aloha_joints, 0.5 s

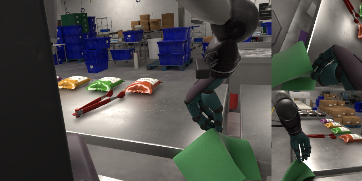R joints 85 20 -19 112 37 58 -156, 47 -386 67, -15 -35 -93, 88 38 -28, 2, tips 15 37 125, 21 55 125, 4 53 125, -13 48 122, -27 51 109. Torso joints 677. Camera -332 -66 297, 90 -33 -27, -36 -93 -7
[1.485, 0.344, -0.337, 1.957, 0.646, 1.018, -2.723, 0.03, 0.015, 0.037, 0.125, 0.021, 0.055, 0.125, 0.004, 0.053, 0.125, -0.013, 0.048, 0.122, -0.027, 0.051, 0.109, 0.677]

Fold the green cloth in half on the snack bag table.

[1.258, 0.419, -0.309, 1.918, 0.558, 0.919, -2.353, 0.00, 0.015, 0.038, 0.124, 0.021, 0.054, 0.125, 0.004, 0.053, 0.125, -0.013, 0.048, 0.122, -0.027, 0.052, 0.109, 0.677]
